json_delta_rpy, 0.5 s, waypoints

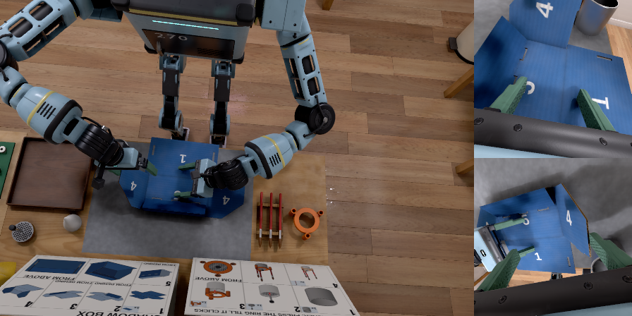R 477 -116 123, 1 32 -95, -1 -95 -32, 110. L 462 9 18, -1 -78 -63, -100 1 0, 80. Base. Camera 811 122 1212, -35 5 -94, -8 99 8

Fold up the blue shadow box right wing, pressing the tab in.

{"right": {"position": {"x": -0.5, "y": -22.7, "z": -15.5}, "rotation": {"roll": 3.6, "pitch": 0.6, "yaw": 0.2}, "grip": 0.93}, "left": {"position": {"x": -1.3, "y": 1.3, "z": -9.8}, "rotation": {"roll": 1.1, "pitch": 0.2, "yaw": -0.1}}, "base": {"forward": 0.1, "left": 0.0, "turn_left": 0.0}}
